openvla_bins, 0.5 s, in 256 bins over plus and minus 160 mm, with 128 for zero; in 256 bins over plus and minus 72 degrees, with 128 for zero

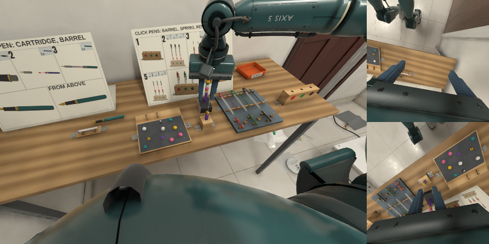R 71 -83 463, 0 63 78, -100 -4 4, 24. L -428 49 206, 0 63 77, -96 21 -18, 110. Base. Head -16 51. Camera 478, 0 -63 -77

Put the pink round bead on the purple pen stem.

68 179 137 128 128 128 55 128 128 128 128 128 128 255 128 128 128 128 128
